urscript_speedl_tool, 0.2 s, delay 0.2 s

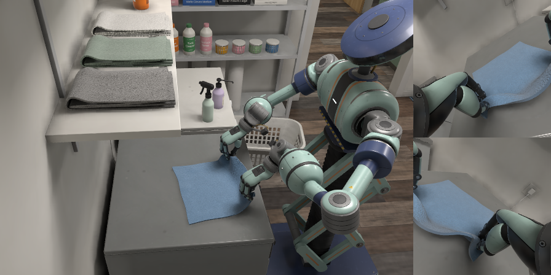R 116 981 1115, -3 100 -1, -96 -4 -26, 0, tips 15 40 124, 22 54 127, 5 44 122, -13 47 122. L 176 978 911, -3 100 -1, 95 4 32, 0, tips 22 -42 123, 24 -58 126, 5 -49 124, -12 -48 122. Camera 1036, 1 62 78, 100 -2 0

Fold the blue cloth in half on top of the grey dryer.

speedl(in_tool([-0.049, 0.059, -0.124, -0.39, 0.03, -0.03]), a=5) # right
rq_move(255) # right
set_thumb([0.000, 0.000, 0.000]) # right
set_index([0.000, 0.000, 0.000]) # right
set_middle([0.000, 0.000, 0.000]) # right
set_ring([0.000, 0.000, 0.000]) # right
speedl(in_tool([0.043, -0.043, -0.124, 0.37, -0.01, -0.02]), a=5) # left
rq_move(255) # left
set_thumb([0.000, 0.000, 0.000]) # left
set_index([0.000, 0.000, 0.000]) # left
set_middle([0.000, 0.000, 0.000]) # left
set_ring([0.000, 0.000, 0.000]) # left
